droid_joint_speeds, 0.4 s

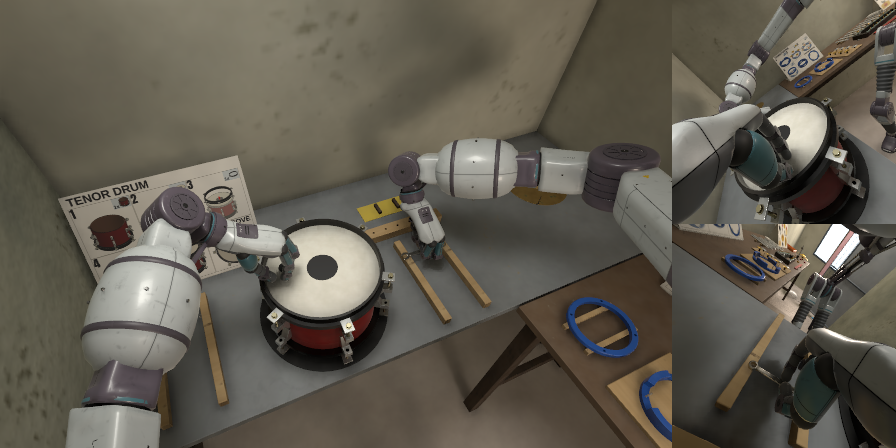R joints 89 57 -83 82 106 -100 -132, 608 -415 26, 0 0 -100, -92 39 0, 0, tips 25 46 133, 28 69 136, 9 55 82. L joints 96 26 -71 73 117 -84 -76, 735 -16 205, -8 -15 -99, 50 85 -17, 6, tips 21 -45 153, 30 -71 155, 6 -72 154. Torso joints 479. Base. Camera 323 218 877, 47 -47 -75, -71 -70 0

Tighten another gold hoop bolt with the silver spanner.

[-0.01, 0.00, 0.00, -0.01, 0.00, 0.00, -0.01, 1.00, -0.003, -0.043, 0.023, -0.008, 0.043, 0.031, 0.000, 0.001, 0.003, 0.00, 0.00, 0.00, 0.00, 0.00, 0.00, 0.00, 0.91, 0.000, 0.000, 0.000, 0.000, 0.000, 0.000, 0.000, 0.000, 0.000, 0.000, 0.000, 0.000, 0.000]
